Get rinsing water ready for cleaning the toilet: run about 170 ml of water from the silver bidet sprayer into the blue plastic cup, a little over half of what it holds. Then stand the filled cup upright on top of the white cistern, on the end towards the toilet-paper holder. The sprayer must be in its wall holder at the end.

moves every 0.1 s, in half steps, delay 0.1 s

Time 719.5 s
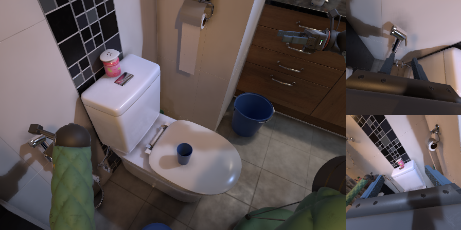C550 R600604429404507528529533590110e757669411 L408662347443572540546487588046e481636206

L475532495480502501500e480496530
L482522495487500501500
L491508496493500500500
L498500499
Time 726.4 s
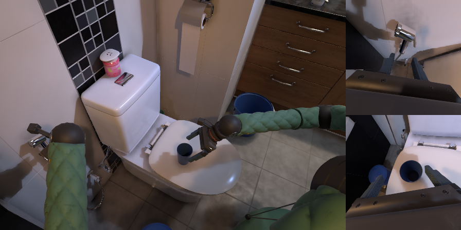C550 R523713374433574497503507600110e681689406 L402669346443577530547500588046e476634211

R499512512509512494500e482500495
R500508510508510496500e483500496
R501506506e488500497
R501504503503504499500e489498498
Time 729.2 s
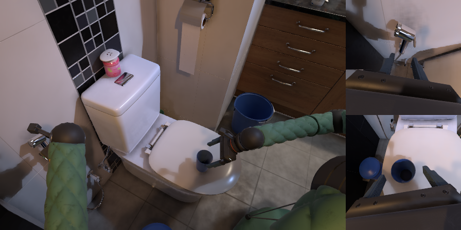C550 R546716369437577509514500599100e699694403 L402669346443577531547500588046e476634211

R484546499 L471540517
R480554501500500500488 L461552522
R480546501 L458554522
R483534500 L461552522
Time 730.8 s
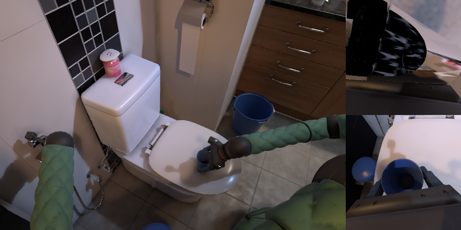C550 R539732369437577509514499599088e694698399 L384694356444577531548500588046e466625226

L503496499500500500464
hold
hold
hold
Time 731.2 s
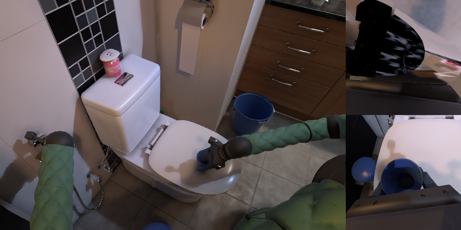C550 R539732369437577509513499599071e695698399 L384694356444577530547500588024e466625226

hold
R500486500 L503484499
R500474500 L503470499
R501466498 L503456499
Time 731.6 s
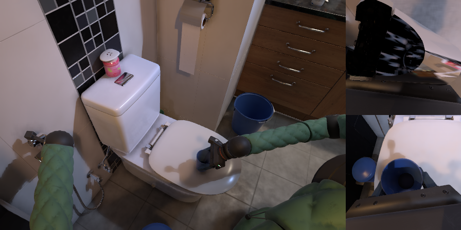C550 R538730369437577509513499599071e694697399 L384691356444577530547500588024e466625226

R503468499 L507448497
R503480499e490490510 L517458490
L529472483
L531486483
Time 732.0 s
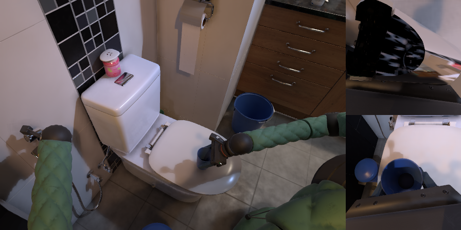C550 R539726369437577509514499599071e694696401 L387684355444577530547500588024e467626223

L529490486
L518494491
hold
hold
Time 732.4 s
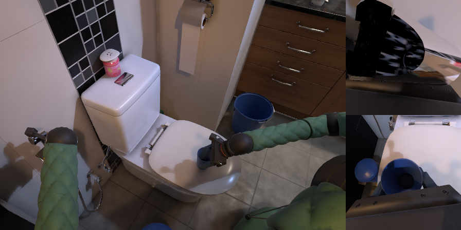C550 R539726369437577509514499599071e694696401 L391683352444577530547500588024e470630219

hold
hold
hold
hold
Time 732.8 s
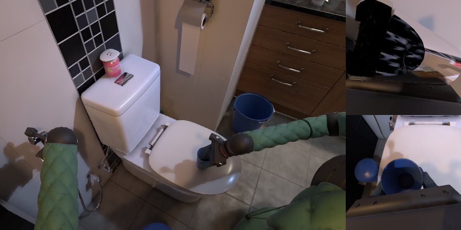C550 R539726369437577509513499599071e693696401 L391683352444577530547500588024e470630219

hold
hold
hold
hold
hold
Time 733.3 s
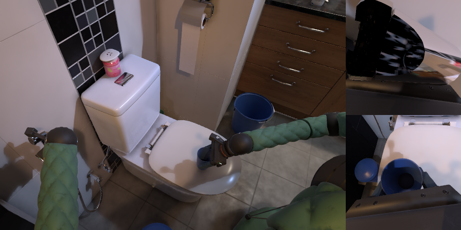C550 R539726369437577509513499599071e693696401 L391683352444577530547500588024e470630219

hold
hold
hold
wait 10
Le503522509
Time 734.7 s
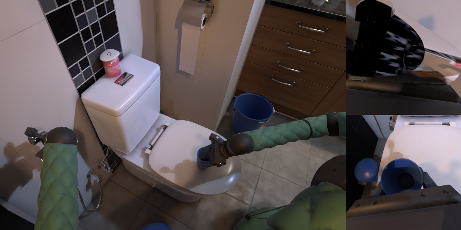C550 R539726369437577509514499599071e693696401 L391683352444577530547500588024e470630219

Le510544510
L502496497e514554512
Le515554513
Le516554516
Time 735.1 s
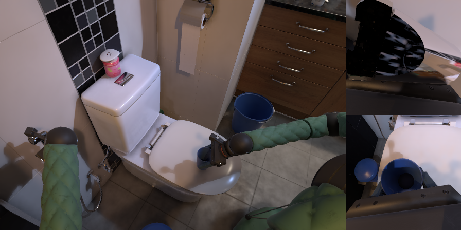C550 R539726369437577509514499599071e693695401 L391683352444577530547500588024e474641220

Le516556519
R501498498 Le517558521
Le519558522
Le521558526
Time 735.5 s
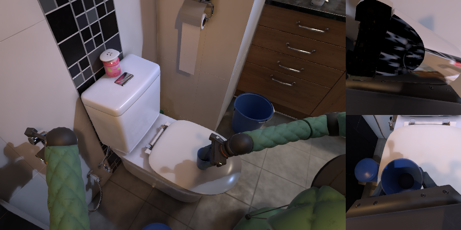C550 R539726369437577509514499599071e693696401 L391683352444577530547500588024e477651222

Le521558529
Le522558532
L503496499e516542526
Le504516515
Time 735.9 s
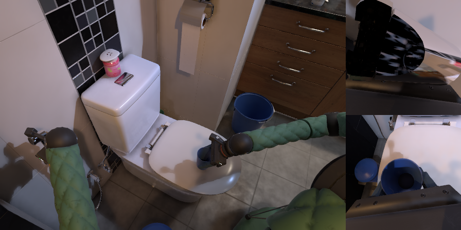C550 R539726369437577509514499599071e693696401 L391683352444577531547500588024e483663227

hold
hold
hold
hold
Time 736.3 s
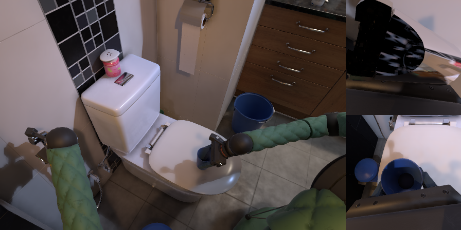C550 R539726369437577509514499599071e693696401 L391683352444577530547500588024e484666228

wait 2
R487496501499496502500
R469496503499494502500
R446496504500492500500
R428496509500488500500
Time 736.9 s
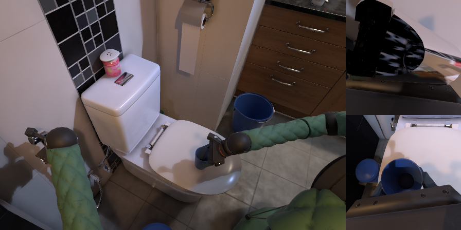C550 R534726369436577507510500599071e687694402 L391683352444577530547500588024e484665228

R416494510500486500500
R411494509500486500500
R419496508499486502500e418468509
R432500507499488502500e431470506
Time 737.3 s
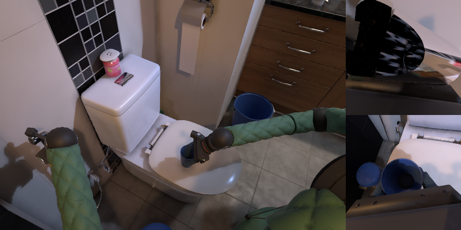C550 R517726371436577501502500600071e674690403 L391683353444577530547500588024e484665228

R457508507
R479518502500496500500 L503492499
R496524499
R500520500 L506494499
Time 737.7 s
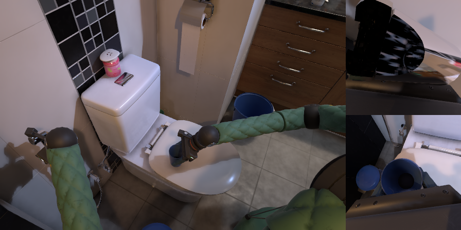C550 R507729373436577497495500600071e665686404 L391683352444577530547500588024e484665228

R503512499 L518496495503500499500
R503502499502500501524 L537496492509500497500
L564496488515500493500e542544481
L586496484518498491500e559556475
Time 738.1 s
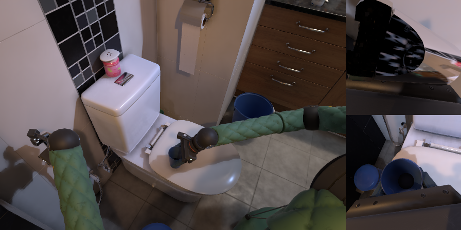C550 R507732373436577497495500600071e665687403 L395683352444576533547496588024e486668226

L600500481522498489500e572562469
L607500482525498488500e579562469
L607500486526498486500e583560475
R503496499 L612500492527498485500e588562481
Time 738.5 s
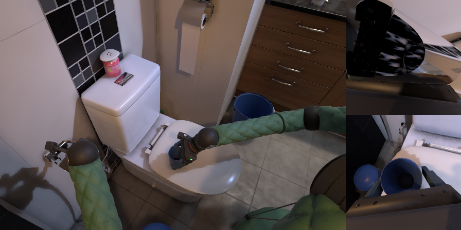C550 R507732373436576497495500600095e665687403 L415684348450574544545479587024e502680219

R510486500 L610500503529498486500e587562490
R522472500 L610502513530498484500e592564497
R538452502 L605504524533498484500e591562509
R551434503500500500460 L604504533536498483500e595562517
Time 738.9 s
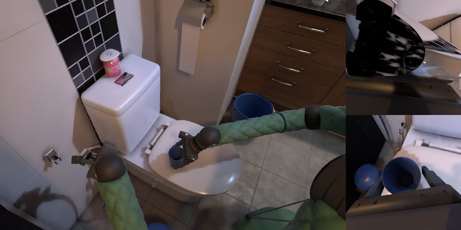C550 R509730373436577497495500600095e667687404 L439685348456568558540457581024e522694216

R556424510499494497460 L595504541535500485500e590560528
R557416515501486496460 L591506551535500485500e590558538
R550416522502478494500 L586506554535498485500e591554543
R543418529503470492460 L585504553535498485500e595550546
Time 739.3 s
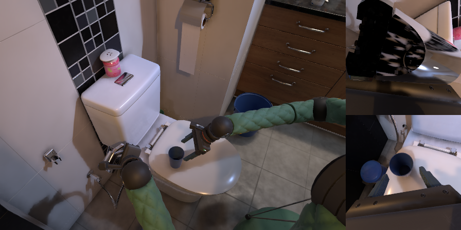C550 R521714375437577494490500600072e676680413 L460687357463556574532433567024e543707221

R539414534504466491460 L586504554536498483500e598546548
R538414533502466489466 L586506554536498483500e601542547
R539414534502466489500 L586504554535500485500e603536549
R539416534502466489500 L586504554535500485500e602528546
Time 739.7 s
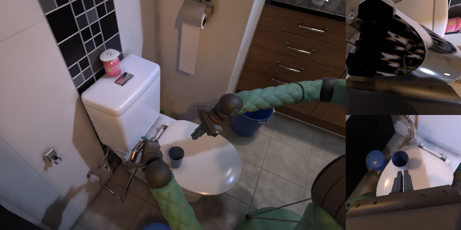C550 R530694383446582481465499594000e681658430 L480689371467538586521414546024e571719233

R536420532504466491500 L586506559535498485500e600520545
R535426531503468492500 L585510561535498485500e597516542
R527442524502476494500 L580514560531500487500e582510539
R514464515501484496500 L572516557525500488500e565506533
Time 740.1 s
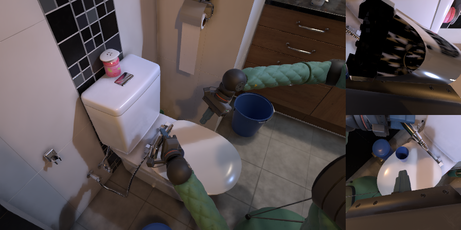C550 R537680389456585473446499584000e682646436 L496691382468521592512404526024e588723240

R497486505 L567520558521502490500e550504530
R480502498 L561524559520502492500e531504522
R465514495501498498500 L557524558520502492500e499502504
R456518494 L555522555517502492500e484502499
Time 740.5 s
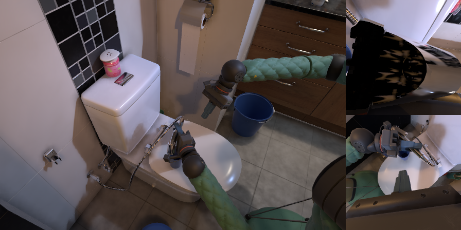C550 R537677391459586470440500580000e680643437 L510696395469509595505401511024e602723246

R451522493 L545518543513504495500e486502503
R453522494 L533510530511504495500e489502505
R451520493499498502500 L520502516e484502501
R451520493 Le484502499
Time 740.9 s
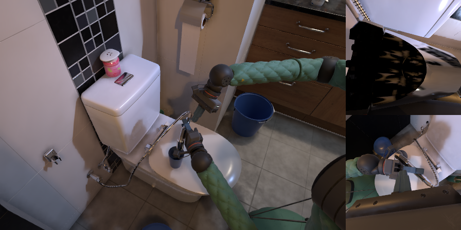C550 R526682390461587470439500580000e670644434 L519701404469501595500400501024e602724247

R462516496
R473510496502500501500
R487504498
hold
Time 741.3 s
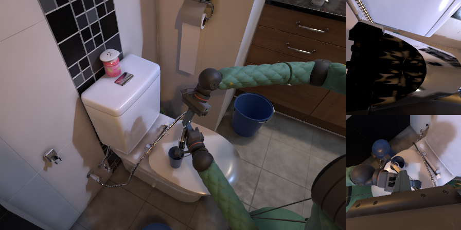C550 R517686389461586469439500579000e662646431 L520701405469501595500400501024e603724247

hold
hold
R504502498
R502510497
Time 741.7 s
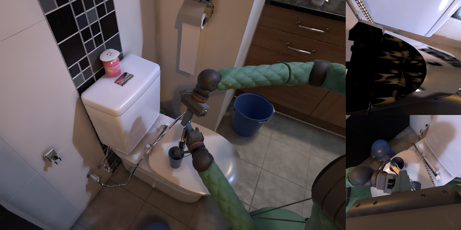C550 R517686389460586469439500579000e662646431 L520701405469501595500400501024e603724247

R502512497
R502512497
R504520498
R504524498
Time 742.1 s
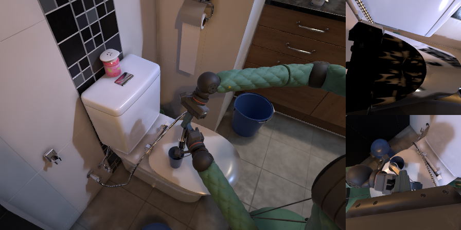C550 R517690388460586469439500579000e662648430 L520701405469501595500400501024e602724247

R502516497
L502492501502502501500
R502502497
L502492501
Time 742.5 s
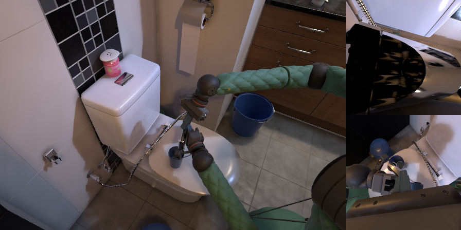C550 R517692388460586469439500579000e662649429 L520702405469500595500400500024e602723247

hold
hold
hold
hold
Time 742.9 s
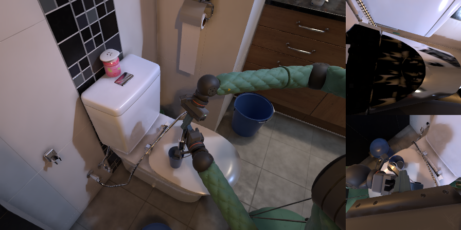C550 R517692388460586469439500579000e662649429 L520702405469500595500400500023e602723247

hold
hold
hold
hold
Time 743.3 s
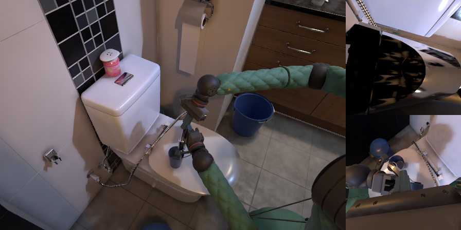C550 R517692388460586469439500579000e662649429 L520702405469500595500400500023e602723247

hold
hold
hold
hold
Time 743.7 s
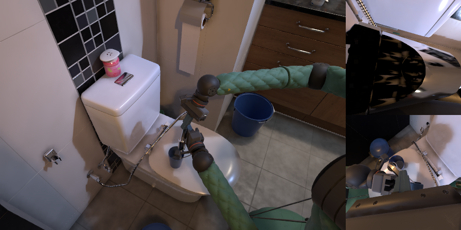C550 R517692388460586469439500579000e662649429 L520702405469500595500400500023e602723247

hold
hold
hold
hold
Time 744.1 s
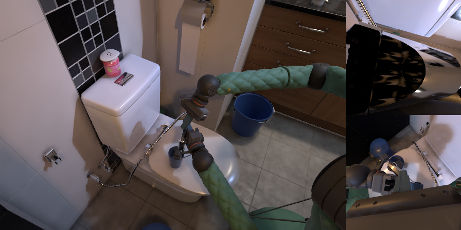C550 R517692388460586469439500579000e662649429 L520702405469500595500400500023e602723247

hold
hold
hold
hold
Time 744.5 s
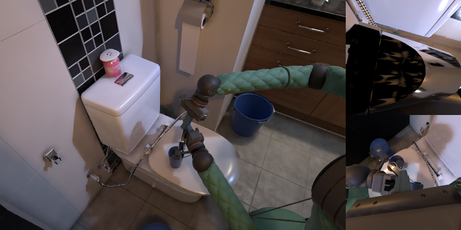C550 R517692388460586469439500579000e662649429 L520702405469500595500400500023e602723247

hold
R501498498
R501484498
R504470498
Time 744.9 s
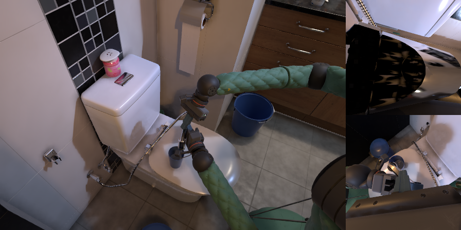C550 R517692388460586469439500579000e662649429 L520702405469500595500400500023e602723247

R504476498
hold
hold
hold
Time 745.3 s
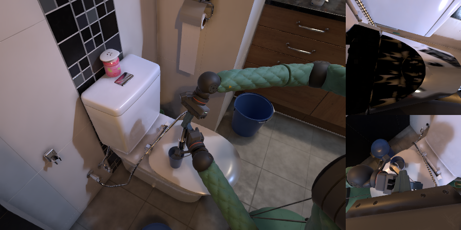C550 R517689388460586469439500579000e662647430 L520701405469500595500400500023e602724247

R500512500
R500526500
R503520499
R503508499
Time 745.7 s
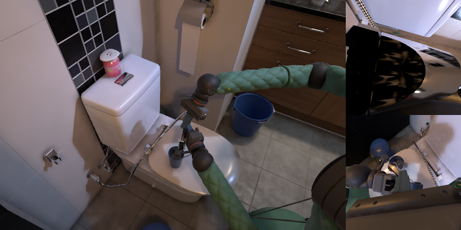C550 R517692388460586469439500579000e662649430 L520702405469500595500400500023e602724247

hold
hold
hold
hold
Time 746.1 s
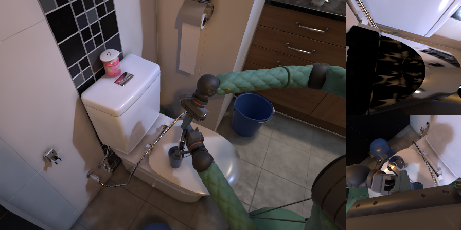C550 R517692388460586469439500579000e662649429 L520702405469500595500400500023e602724247

hold
hold
hold
hold
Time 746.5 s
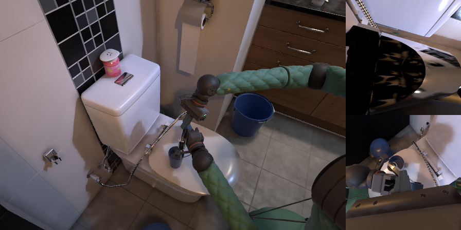C550 R517692388460586469439500579000e662649429 L520702405469500595500400500023e602724247

hold
hold
hold
hold
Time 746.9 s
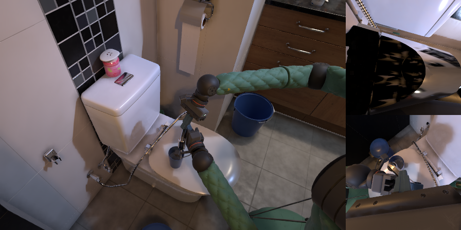C550 R517692388460586469439500579000e662649429 L520702405469500595500400500023e602724247

hold
hold
hold
hold
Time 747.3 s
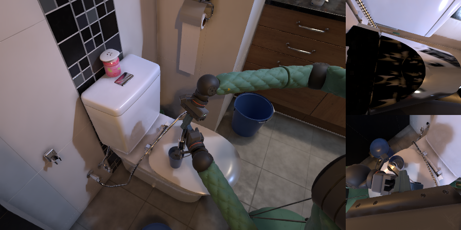C550 R517692388460586469439500579000e662649429 L520702405469500595500400500023e602724247

hold
hold
hold
hold
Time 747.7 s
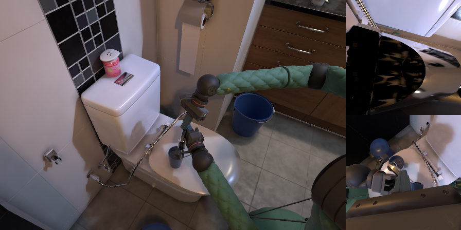C550 R517692388460586469439500579000e662649429 L520702405469500595500400500023e602724247

hold
R502498497
R502484497
R503470499
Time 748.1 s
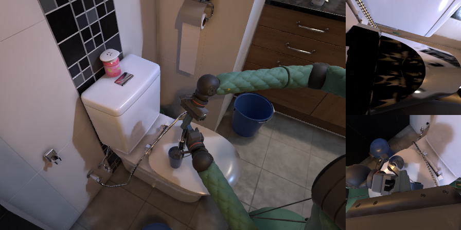C550 R517692388460586469439500579000e662649429 L520702405469500595500400500023e602724247

R503476499
R503488499
hold
hold
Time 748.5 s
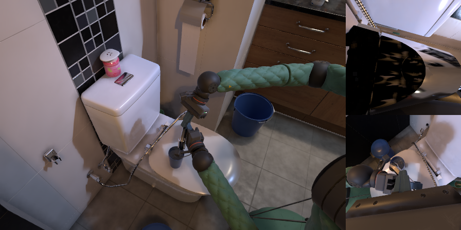C550 R517688388460586469439500579000e662647430 L520701405469500595500400500023e602724247

R503480499
R507460500500504500540 L501496498
R531444504501512503540 L492490490499502502500
R556438510499520504540 L481484478496502502500
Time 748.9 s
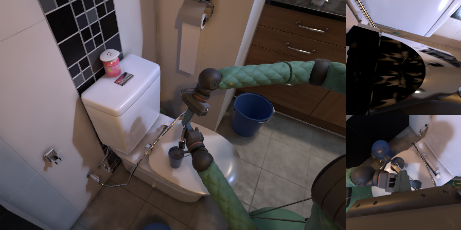C550 R518683389459586470441500580000e662645431 L520701405469500595501400501023e602724247

R579450516498528506540 L467476460491502503500
R592466517500534507540 L451468444487502505500
R598476519499536509540e610522510 L439466436483502508500e455498477
R598478519499536509530 L433468432480502508500
